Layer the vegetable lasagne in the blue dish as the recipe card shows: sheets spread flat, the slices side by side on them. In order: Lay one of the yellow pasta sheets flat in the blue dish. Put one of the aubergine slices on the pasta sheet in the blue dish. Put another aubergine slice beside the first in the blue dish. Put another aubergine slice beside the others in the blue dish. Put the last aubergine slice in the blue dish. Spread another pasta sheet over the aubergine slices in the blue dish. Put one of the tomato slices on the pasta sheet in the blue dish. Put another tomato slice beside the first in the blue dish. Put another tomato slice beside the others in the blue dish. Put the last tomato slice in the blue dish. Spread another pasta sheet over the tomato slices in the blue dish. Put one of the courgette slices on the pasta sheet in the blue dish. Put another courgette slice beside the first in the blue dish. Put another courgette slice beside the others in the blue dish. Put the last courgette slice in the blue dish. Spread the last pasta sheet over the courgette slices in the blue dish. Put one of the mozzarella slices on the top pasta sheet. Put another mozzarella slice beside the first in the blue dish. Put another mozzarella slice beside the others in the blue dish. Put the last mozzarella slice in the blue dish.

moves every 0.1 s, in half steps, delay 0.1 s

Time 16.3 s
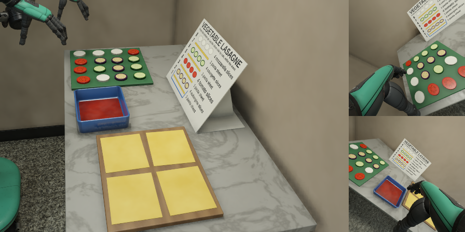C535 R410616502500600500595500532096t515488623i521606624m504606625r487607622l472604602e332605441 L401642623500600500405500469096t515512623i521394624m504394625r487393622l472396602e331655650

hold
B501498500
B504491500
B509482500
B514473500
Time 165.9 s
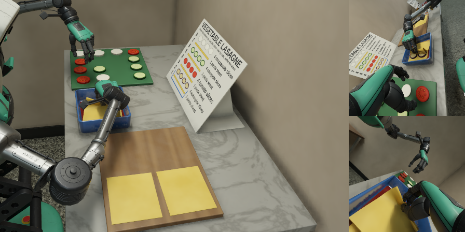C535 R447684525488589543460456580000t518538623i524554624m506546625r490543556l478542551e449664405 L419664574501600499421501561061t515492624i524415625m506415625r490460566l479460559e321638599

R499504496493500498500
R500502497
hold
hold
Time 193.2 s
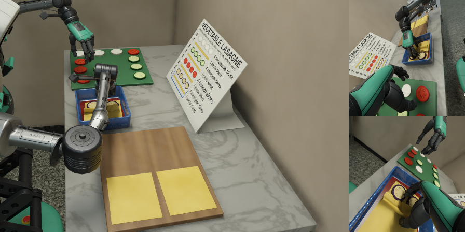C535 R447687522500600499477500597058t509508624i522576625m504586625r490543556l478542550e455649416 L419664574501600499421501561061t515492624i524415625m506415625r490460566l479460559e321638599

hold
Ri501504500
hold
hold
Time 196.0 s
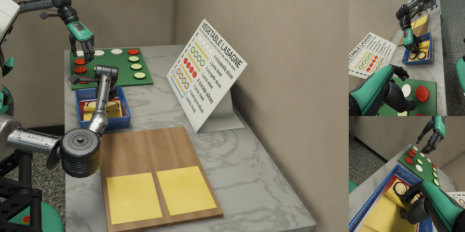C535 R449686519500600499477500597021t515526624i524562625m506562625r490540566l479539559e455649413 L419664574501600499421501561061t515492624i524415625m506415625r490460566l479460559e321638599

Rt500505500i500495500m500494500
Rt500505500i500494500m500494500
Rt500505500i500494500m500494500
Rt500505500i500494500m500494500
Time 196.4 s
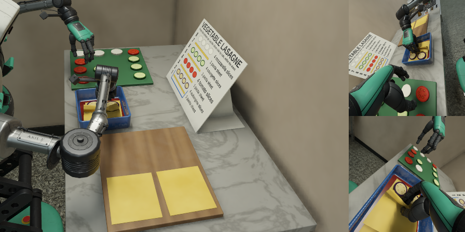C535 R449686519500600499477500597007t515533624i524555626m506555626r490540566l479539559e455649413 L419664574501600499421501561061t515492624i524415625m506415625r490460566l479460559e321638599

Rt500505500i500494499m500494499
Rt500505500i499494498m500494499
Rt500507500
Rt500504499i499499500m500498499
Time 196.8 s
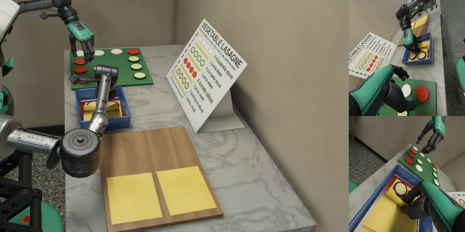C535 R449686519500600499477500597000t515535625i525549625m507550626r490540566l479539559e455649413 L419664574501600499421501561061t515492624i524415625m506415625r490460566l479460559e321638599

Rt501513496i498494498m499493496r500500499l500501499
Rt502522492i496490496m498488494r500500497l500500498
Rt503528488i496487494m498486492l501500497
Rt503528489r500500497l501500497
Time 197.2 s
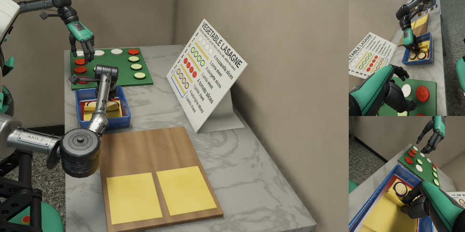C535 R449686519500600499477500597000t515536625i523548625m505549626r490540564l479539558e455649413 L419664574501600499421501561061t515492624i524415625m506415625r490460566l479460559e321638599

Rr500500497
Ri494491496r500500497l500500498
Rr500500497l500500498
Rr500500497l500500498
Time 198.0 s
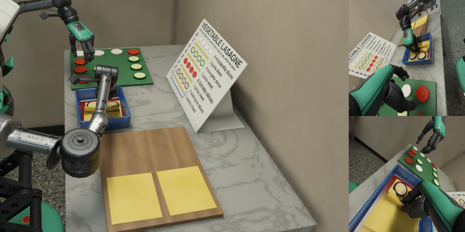C535 R449686519500600499477500597000t514537625i525547625m505549626r490541558l479540552e455649413 L419664574501600499421501561061t515492624i524415625m506415625r490460566l479460559e321638599

Rt504529487i494489495m499485491
R500494500t504531486m499484491r499501499l500501499
R500486500r499501499l500501499
R502478499i493489494
R502472496t504532485r500502499
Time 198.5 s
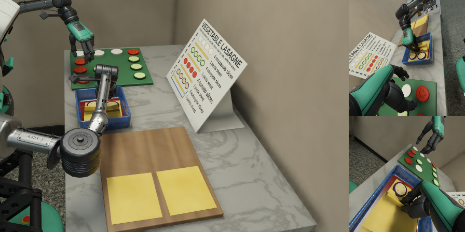C535 R449685519500600499477500597000t515537625i526546624m507549626r490542556l478541551e455649413 L419664574501600499421501561061t515492624i524415625m506415625r490460566l479460559e321638599

R503464492e500480494
R502460487e499478490
R502470490t503531486e499484493
hold
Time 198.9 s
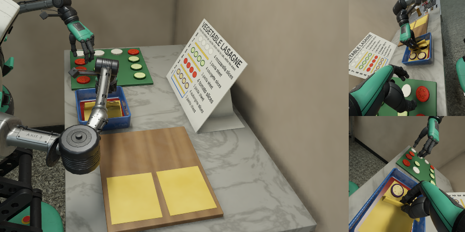C535 R449679517500600500477500597000t515538625i526547624m507549627r490543556l478542551e455645412 L419664574501600499421501561061t515492624i524415625m506415625r490460566l479460559e321638598

hold
hold
R500500500
R500494497
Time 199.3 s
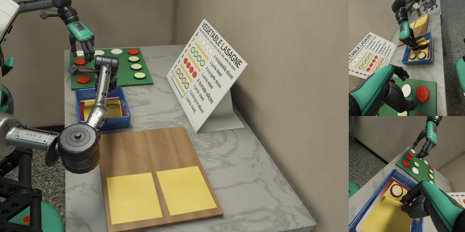C535 R449677517500600500477500597000t515538625i526547625m507549627r490543556l478542551e455645412 L419664574501600499421501561061t515492624i524415625m506415625r490460566l479460559e321638598

R499486493
R499472490
R502456487
R505438485
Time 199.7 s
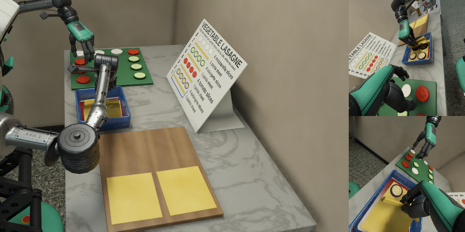C535 R449675516500600499477501597000t515538625i526547625m507549627r490543556l478542551e455644411 L419664574501600499421501561061t515492624i524415625m506415625r490460566l479460559e321638598

R505426482502500499500
R508418482
R510414484e500460500
R517416480e498460501
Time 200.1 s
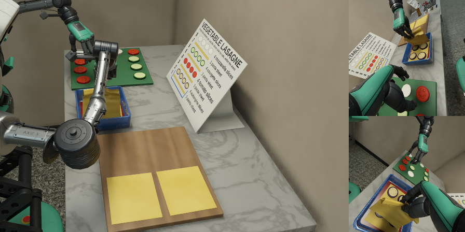C535 R451661513501600501477500597000t516538625i526547625m507549627r490543556l478542551e454639410 L419664574501600499421501561061t515492624i524415625m506415625r490460566l479460559e321638598

R526422475i493487494e497466497
R541436464e495478488
R556462451e494492478
R563482442i496484493e493502471
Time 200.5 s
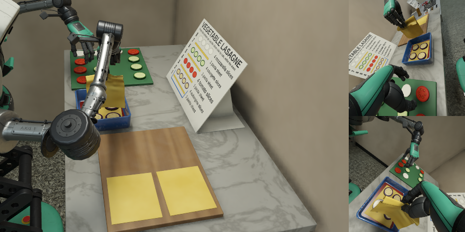C535 R456646508501600501477500597000t515538625i522549625m507549627r490543556l478542551e454632409 L419664574501600499421501561061t515492624i524415625m506415625r490460566l479460559e321638599

R565496438m498484490e491508468
R562502440e491508471
R562500440500498500500e492504475
R562502440i493487494e494506478
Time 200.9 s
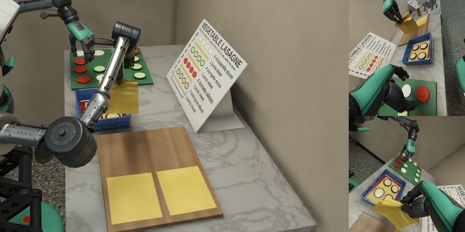C535 R469643496500600501476499597000t516538625i526547625m506549627r490543556l478542551e452633403 L419664574501600499421501561061t515492624i524415625m506415625r490460566l479460559e321637598

R565498443e497502484
R565498443
R565502443
R563500442
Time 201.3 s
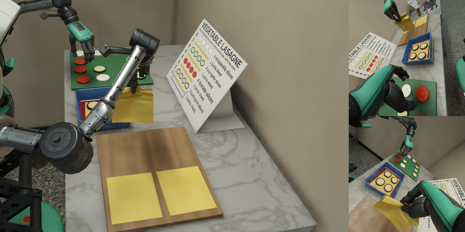C535 R482644484500600501476499597000t516538625i526547625m506549627r490543556l478542551e451634399 L419664574501600499421501561061t515492624i524415625m506415625r490460566l479460559e321639599

R561500442
R559498440
R562500440
R562504440e501488507
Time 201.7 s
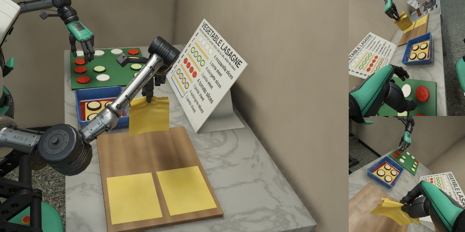C535 R494644472500600501476499597000t516538625i526547625m506549627r490543556l478542551e451634398 L419664574501600499421501561061t515492624i524415625m506415625r490460566l479460559e321639599

R561514442e502488509
R554524450499498498500
R544538462
R530538476
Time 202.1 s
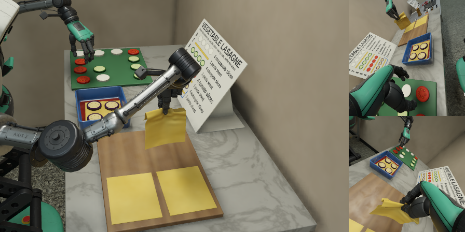C535 R507647460500600501475499597000t516538625i526547625m506549627r490543556l478542551e452634401 L419664574501600499421501561061t515492624i524415625m506415625r490460566l479460559e321638599

R518530484
R508518491
hold
R500500500
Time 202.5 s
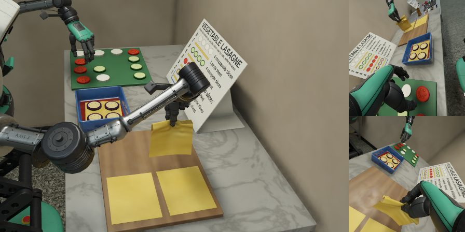C535 R511653457500600501475500597000t516538625i526547625m506549627r490543556l478542551e452635401 L419664574501600499421501561061t515492624i524415625m506415625r490460566l479460559e321638599

hold
hold
hold
hold
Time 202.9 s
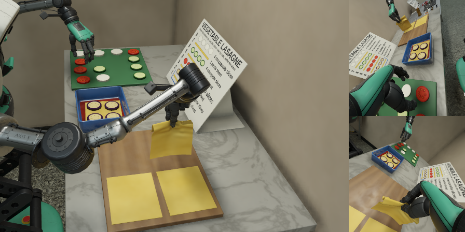C535 R511653457500600500475500597000t516538625i526547625m506549627r490543556l478542551e452635401 L419664574501600499421501561061t515492624i524415625m506415625r490460566l479460559e321638599

hold
hold
hold
hold
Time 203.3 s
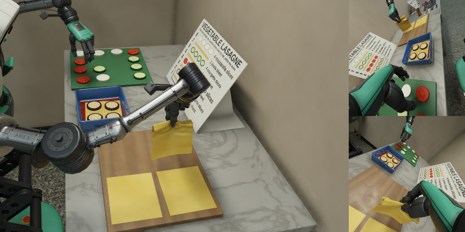C535 R511653457500600500475500597000t516538625i526547625m506549627r490543556l478542551e452635401 L419664574501600499421501561061t515492624i524415625m506415625r490460566l479460559e321638599

hold
hold
hold
hold
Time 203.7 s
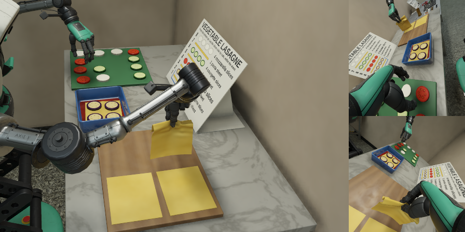C535 R511653457500600500475500597000t516538625i526547625m506549627r490543556l478542551e452635401 L419664574501600499421501561061t515492624i524415625m506415625r490460566l479460559e321638599

hold
hold
hold
hold
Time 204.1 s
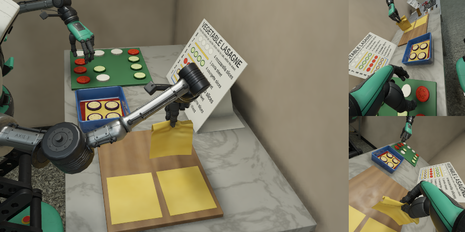C535 R511653457500600500475500597000t516538625i526547625m506549627r490543556l478542551e452635401 L419664574501600499421501561061t515492624i524415625m506415625r490460566l479460559e321638599

hold
hold
hold
hold
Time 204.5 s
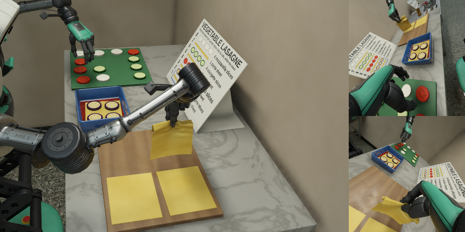C535 R511653457500600500475500597000t516538625i526547625m506549627r490543556l478542551e452635401 L419664574501600499421501561061t515492624i524415625m506415625r490460566l479460559e321638599

hold
hold
hold
hold
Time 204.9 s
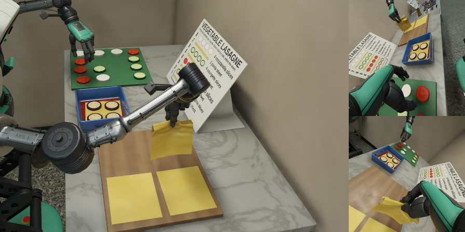C535 R511653457500600500475500597000t516538625i526547625m506549627r490543556l478542551e452635401 L419664574501600499421501561061t515492624i524415625m506415625r490460566l479460559e321638599

hold
hold
hold
hold
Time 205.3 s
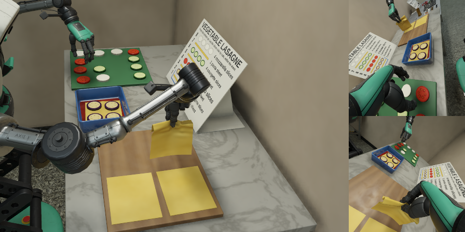C535 R511653457500600500475500597000t516538625i526547625m506549627r490543556l478542551e452635401 L419664574501600499421501561061t515492624i524415625m506415625r490460566l479460559e321638599

hold
hold
hold
hold
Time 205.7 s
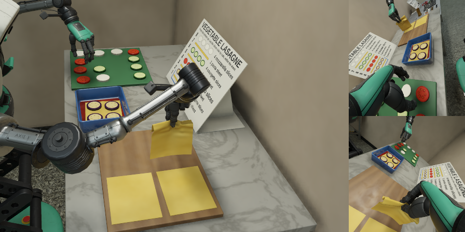C535 R511653457500600500475500597000t516538625i526547625m506549627r490543556l478542551e452635401 L419664574501600499421501561061t515492624i524415625m506415625r490460566l479460559e321638599

hold
hold
hold
hold
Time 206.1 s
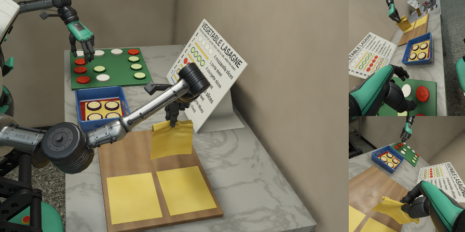C535 R511653457500600500475500597000t516538625i526547625m506549627r490543556l478542551e452635401 L419664574501600499421501561061t515492624i524415625m506415625r490460566l479460559e321638599

hold
hold
R500504500
R498508501
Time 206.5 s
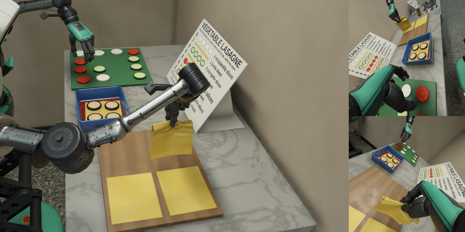C535 R511653457500600500475500597000t516538625i526547625m506549627r490543556l478542551e452635401 L419664574501600499421501561061t515492624i524415625m506415625r490460566l479460559e321638599

R498516501
R497520503
R497528508
R496532517503500500500
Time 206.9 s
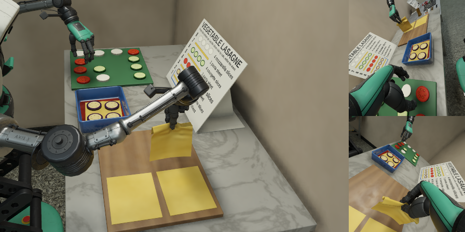C535 R511656457500600500475500597000t516538625i526547625m506549627r490543556l478542551e451637400 L419664574501600499421501561061t515492624i524415625m506415625r490460566l479460559e321638599

R494530524507500502500
R493524525508500503500
R491520529510500502500
R489520530510500502500
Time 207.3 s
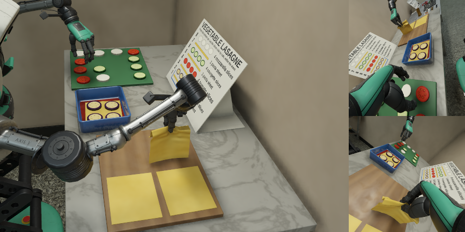C535 R510662462499600504475496597000t516538625i526547625m506549627r490543556l478542551e451640399 L419664574501600499421501561061t515492624i524415625m506415625r490460566l479460559e321638599

R491520529511502504500
R494518527513500502500
R494520524514500504500e498514494
R494520524514500504500
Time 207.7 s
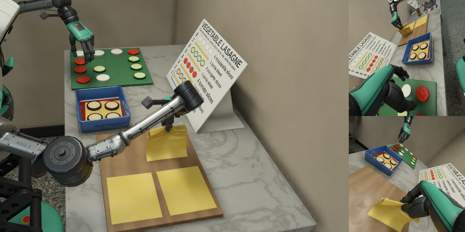C535 R508666468497599511475489596000t516538625i526547625m506549627r490543556l478542551e451644399 L419664574501600499421501561061t515492624i524415625m506415625r490460566l479460559e321638599

R494520521514500504500
R494518521513500502500
R494518521513500502500
R493516522514500504500
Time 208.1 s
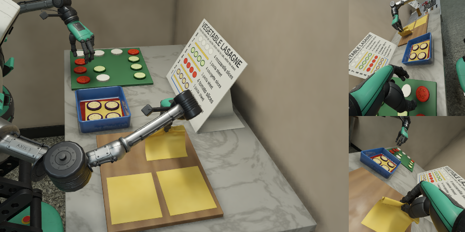C535 R507670473495598521476478595000t516538625i526547625m506549627r490543556l478542551e451648398 L419664574501600499421501561061t515492624i524415625m506415625r490460566l479460559e321638599

R494518521514500504500
R496518520514500504500
R496520520514500504500
R496518520514500504500
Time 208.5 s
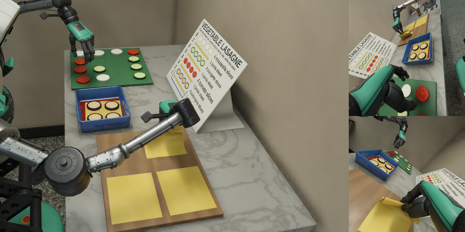C535 R506673477493595529476470592000t516538625i526547625m506549627r490543556l478542551e450652398 L419664574501600499421501561061t515492624i524415625m506415625r490460566l479460559e321638599

R493520519513500502500
R493522519513500502500
R493524522510500502500
R496526522
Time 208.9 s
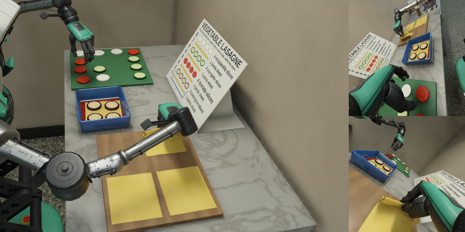C535 R505677482491592537477461589000t516538625i526547625m506549627r490543556l478542551e449656399 L419664574501600499421501561061t515492624i524415625m506415625r490460566l479460559e321638599

R496524517
R497522508496500498500
R497516503
R498510501496500498500
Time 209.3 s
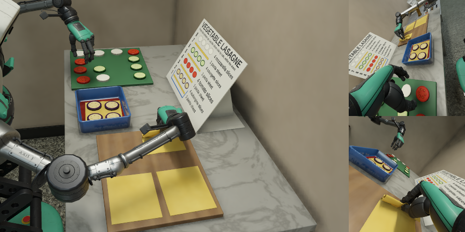C535 R504683485490592538477461589000t516538625i526547625m506549627r490543556l478542551e449659400 L419664574501600499421501561061t515492624i524415625m506415625r490460566l479460559e321638599

hold
hold
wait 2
R500502500
R500506500
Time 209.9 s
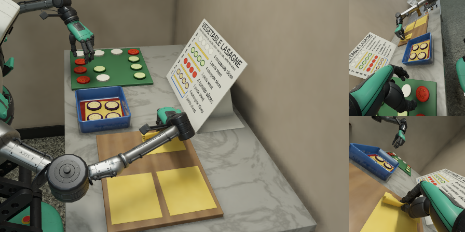C535 R504684486491592537477462589000t516538625i526547625m506549627r490543556l478542551e449659400 L419664574501600499421501561061t515492624i524415625m506415625r490460566l479460559e321638599

R500508500496500498500
R500506500493500498500
R498504501486500496500
R500504503480500496500e507478505
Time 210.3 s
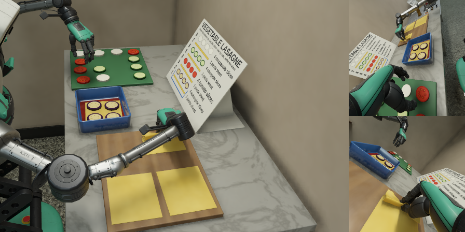C535 R504685485492593535476464590000t516538625i526547625m506549627r490543556l478542551e450659401 L419664574501600499421501561061t515492624i524415625m506415625r490460566l479460559e321638599

R498504504476500494500e509472511
R498504504472500492500
R498502504472500492500
R500504503473500494500
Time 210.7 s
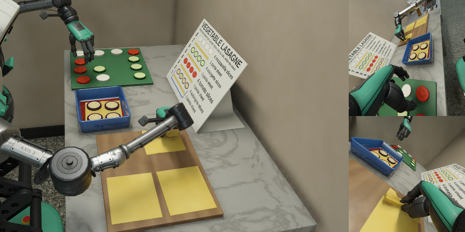C535 R504686486495598520475480595000t516538625i526547625m506549627r490543556l478542551e451654402 L419664574501600499421501561061t515492624i524415625m506415625r490460566l479460559e321638598

R500500500500500500500
hold
R502502496510500502500
hold
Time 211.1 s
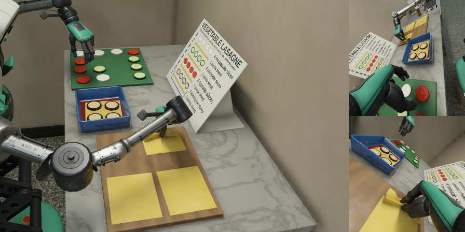C535 R504686486497599515475485596000t516538625i526547625m506548626r490543556l478542551e452653404 L419664574501600499421501561061t515492624i524415625m506415625r490460566l479460559e321638599

hold
hold
hold
R500500500494500500500
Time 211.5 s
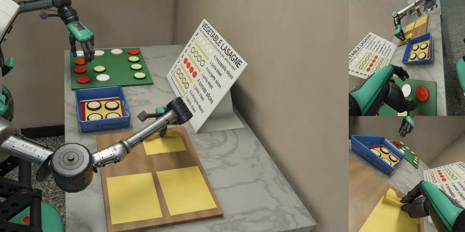C535 R504686486497599516475484595000t516538625i526547625m506548626r490543556l478542551e452653404 L419664574501600499421501561061t515492624i524415625m506415625r490460566l479460559e321638598

R498502501487502498500
R498502504480502496500
R500502503479500494500
R500502500486500496500
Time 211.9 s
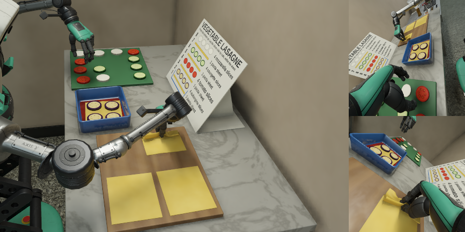C535 R504686486499600506475493597000t516538625i526547625m506548626r490543556l478542551e452651405 L419664574501600499421501561061t515492624i524415625m506415625r490460566l479460559e321638598

R499502498493500498500
hold
hold
R502502499
hold
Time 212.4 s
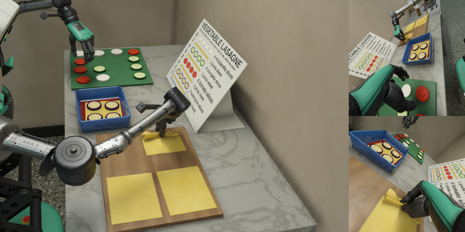C535 R504686486500600502475499597000t516538625i526547625m506548626r490543556l478542551e453650406 L419664574501600499421501561061t515492624i524415625m506415625r490460566l479460559e321638598

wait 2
Rt501523490i496494497m499491494
Rt497498499i501506501m499506500
Ri501505501
Ri500506501m500506500
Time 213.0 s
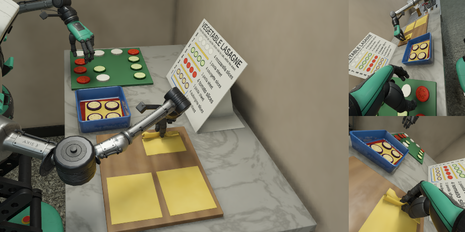C535 R504686486500600501475499597000t515538624i527549625m504550626r490543556l478542551e453650407 L419664574501600499421501561061t515492624i524415625m506415625r490460566l479460559e321638599

Ri500506501m500506500
R498500501i500506501m500506500
Ri499506500m500506499
Ri499506500m500506499
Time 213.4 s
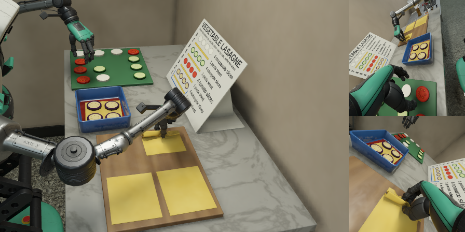C535 R504686486500600501475499597006t513536624i527557626m505557625r490543556l478542551e453650407 L419664574501600499421501561061t515492624i524415625m506415625r490460566l479460559e321638598

Ri499506500m500506499
Ri498506500m500507500
Ri498506500m500508501
Ri498506499m500508501
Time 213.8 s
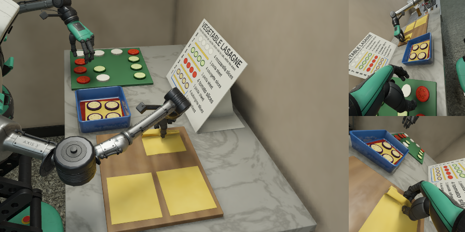C535 R504687486500600502475498597013t513536624i525564626m505565624r490543556l478542551e453650407 L419664574501600499421501561061t515492624i524415625m506415625r490460566l479460559e321638598

Ri497506499m500508500
Ri497506499m500507500
Ri498507500
hold
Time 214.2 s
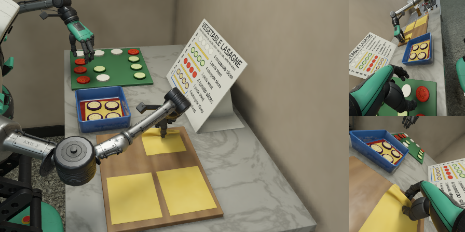C535 R504686486500600502475498597022t513536624i521571625m504575625r490543556l478542551e453650407 L419664574501600499421501561061t515492624i524415625m506415625r490460566l479460559e321638598

hold
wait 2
R500500500
R500502500503500500500
R500504500
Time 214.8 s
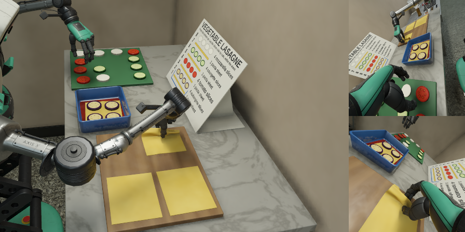C535 R504686486500600502475498597025t513536624i521576625m504577625r490543556l478542551e453650407 L419664574501600499421501561061t515492624i524415625m506415625r490460566l479460559e321638598

R499504498
R499504498
hold
R500504500
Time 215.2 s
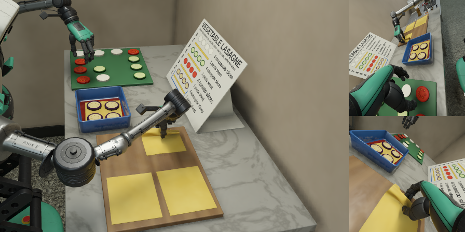C535 R504687486500600503475497597025t512536624i521576625m504577625r490543556l478542551e453651406 L419664574501600499421501561061t515492624i524415625m506415625r490460566l479460559e321638598

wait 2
Rt499488500
Rt498482501
Rt496473502
Rt496473501
Rt497477500
